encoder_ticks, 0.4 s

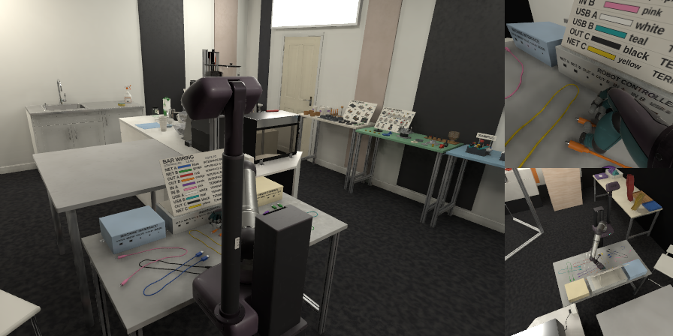R joints 34 67 -5 66 -119 -61 99, 605 -208 25, -13 45 -88, 96 29 0, 8, tips 17 30 106, 18 64 107, 7 43 74, -10 40 66, -21 39 59. Torso joints 704. Base. Camera -643 564 901, 73 -59 -34, -61 -79 4
2432,2809,1988,2796,694,1355,3172,8,17,30,106,18,64,107,7,43,74,-10,40,66,-21,39,59,704,0,0,2048

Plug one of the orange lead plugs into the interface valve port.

2429,2840,1993,2796,710,1374,3144,9,17,29,106,18,65,107,7,43,74,-10,40,66,-21,39,59,704,0,0,2048
